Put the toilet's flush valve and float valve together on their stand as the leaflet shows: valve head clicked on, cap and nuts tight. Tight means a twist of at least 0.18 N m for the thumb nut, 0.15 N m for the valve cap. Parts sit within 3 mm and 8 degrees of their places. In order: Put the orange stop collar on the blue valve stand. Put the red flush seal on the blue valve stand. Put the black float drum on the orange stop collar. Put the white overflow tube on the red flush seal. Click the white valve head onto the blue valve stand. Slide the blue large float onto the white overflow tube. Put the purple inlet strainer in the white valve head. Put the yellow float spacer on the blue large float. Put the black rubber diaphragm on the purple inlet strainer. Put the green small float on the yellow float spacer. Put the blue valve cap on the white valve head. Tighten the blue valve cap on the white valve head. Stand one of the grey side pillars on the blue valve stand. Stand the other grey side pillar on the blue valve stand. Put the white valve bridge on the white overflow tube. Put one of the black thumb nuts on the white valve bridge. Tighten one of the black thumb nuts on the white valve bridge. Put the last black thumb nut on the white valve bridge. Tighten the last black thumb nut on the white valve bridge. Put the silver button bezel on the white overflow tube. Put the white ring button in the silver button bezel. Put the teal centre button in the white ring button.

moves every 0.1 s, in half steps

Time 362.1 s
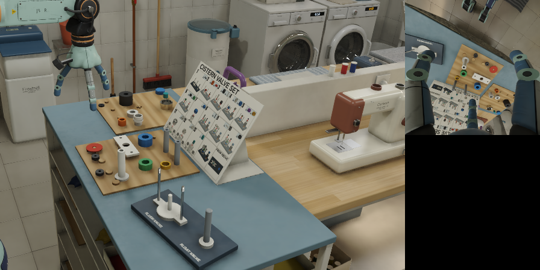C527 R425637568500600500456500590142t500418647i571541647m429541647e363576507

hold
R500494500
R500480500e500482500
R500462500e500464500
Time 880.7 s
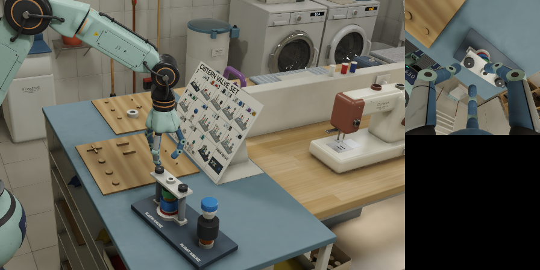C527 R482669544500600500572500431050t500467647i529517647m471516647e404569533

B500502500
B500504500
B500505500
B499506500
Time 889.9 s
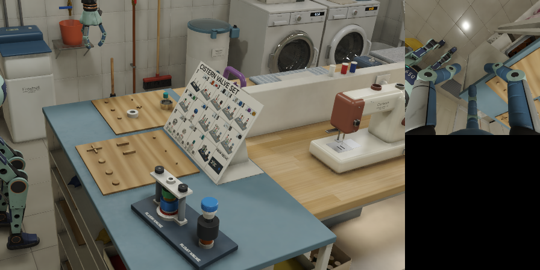C527 R387669773500600500572500431050t500467647i529517647m471516647e310569762

B545502500
B554503500
B559503500
B563503500
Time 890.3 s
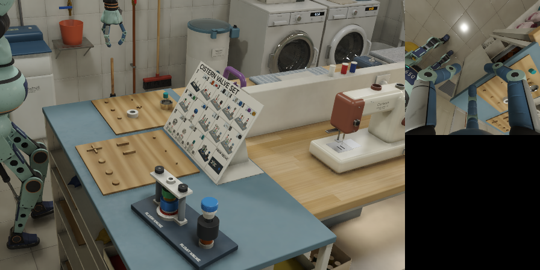C527 R410669785500600500572500431050t500467647i529517647m471516647e330569772

B565503500
B566503500
B562503500
B559503500
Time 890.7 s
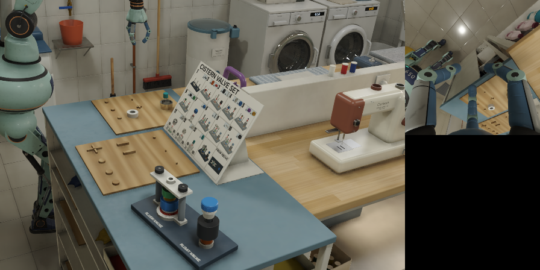C527 R436669798499600500572501431050t500467647i529517647m471516647e355569785

B552502501
B544502501
B535502500
B525501500
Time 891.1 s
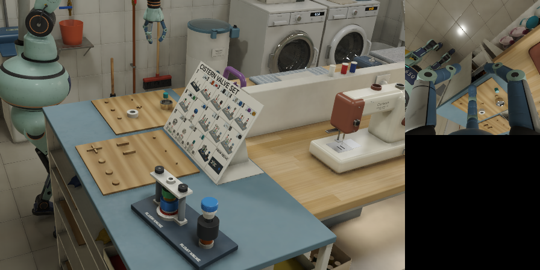C527 R453670806499600500572501431050t500467647i529517647m471516647e373569794

B514500500
hold
hold
hold
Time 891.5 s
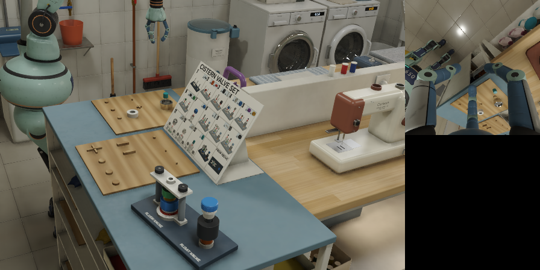C527 R454669806500600500572500431050t500467647i529517647m471516647e377569795

hold
hold
hold
hold
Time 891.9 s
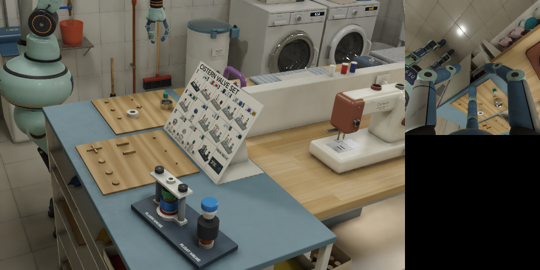C527 R454669806500600500572500431050t500467647i529517647m471516647e376569795

R502500492
R505502483500498500500t500499500
R509504467500496500500
R511506453500494500500t500498500i502501500m498501500
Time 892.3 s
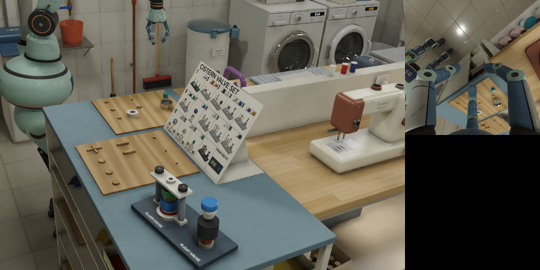C527 R456670801500600500574501433051t500466647i529517647m471516647e377570794

R516506438500492500500
R521506427500492500500t500498500i502501500m497502500
R523508417498490500500
R524508413498488500500t500497500i502501500m498501500
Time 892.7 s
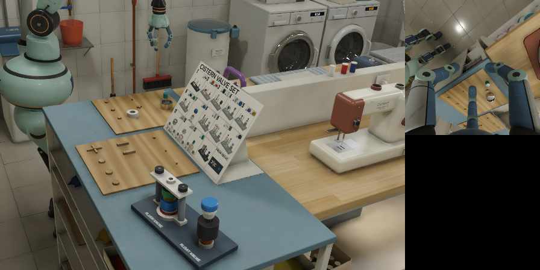C527 R460671785499600500578501438056t500464647i531518647m468518647e381571789

R522508409500488500500
R523510405500488500500t500497500i503502500m498501500
R524512403498488500500
R524514403498490500500t500498500i503501500m497502500
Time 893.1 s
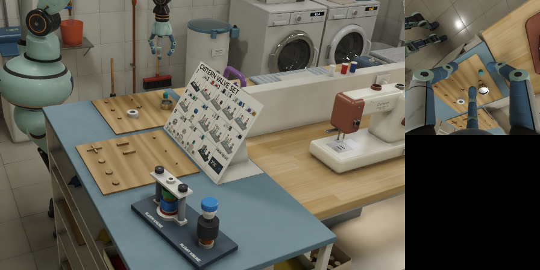C527 R464673766499600500583501445061t500461647i533519647m467519647e386575781

R522516402498490500500m498501500
R522522402498488498500t500498500i502501500m498501500
R522528409498486498500
R522534413498486500500t500497500i502502500m498501500
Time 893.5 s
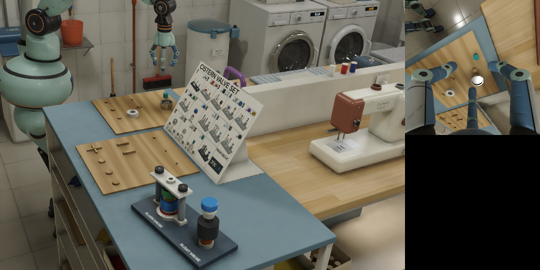C527 R469679742500600500589500454066t500459647i536520647m465520647e393582771

R521540414500486500500m498501500
R517544416500486500500t500498500i502501500m498501500
R514544419498488500500
R511540433498490498500m499501500
